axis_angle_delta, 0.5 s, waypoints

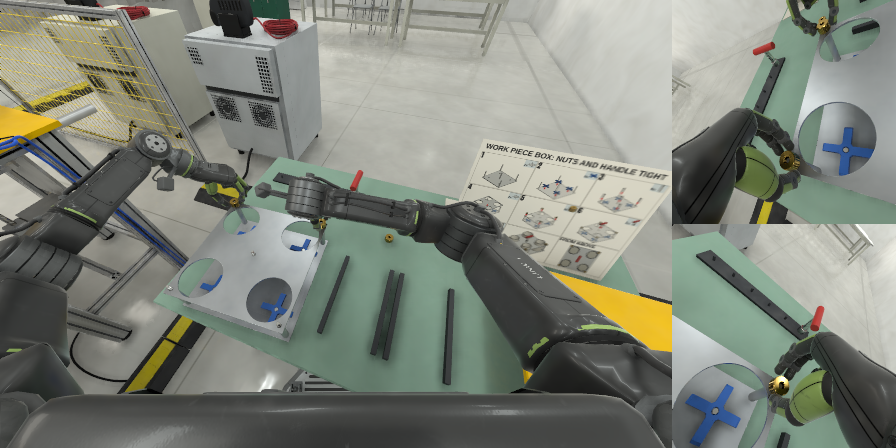R 485 44 111, 0 2 -100, 96 -29 0, 25, tips 15 27 124, 23 67 125, 6 67 125, -10 40 61, -22 40 55. L 564 306 111, 1 -1 -100, -39 92 -2, 26, tips 16 -27 124, 24 -66 126, 6 -69 125, -10 -40 60, -22 -40 54. Base. Head 0 52. Camera 100 3 590, 62 0 -79, 0 -100 0

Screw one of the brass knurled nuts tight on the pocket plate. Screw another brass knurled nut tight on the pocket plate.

right rotation: -0.02 0.01 1.00 13.4; gripper: 2.8; thumb: 0.0 -0.2 0.1; index: 0.0 0.0 0.0; middle: 0.0 0.2 0.1; ring: 0.0 0.1 0.4; little: 0.0 0.0 0.2
left rotation: 0.00 0.05 1.00 11.9; gripper: 2.8; thumb: 0.0 0.1 0.0; index: 0.0 -0.3 0.0; middle: 0.0 0.1 0.0; ring: 0.0 -0.1 0.4; little: 0.1 0.1 0.4
base: 0.0 0.0 0.0
